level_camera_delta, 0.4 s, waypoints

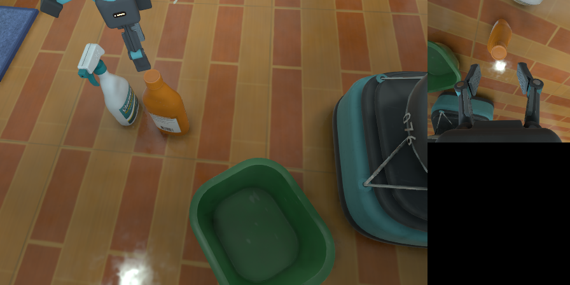R -156 380 345, 0 100 0, -25 0 97, 60. Camera 711, -4 92 38, 100 4 0

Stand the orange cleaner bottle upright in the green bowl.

R502587500
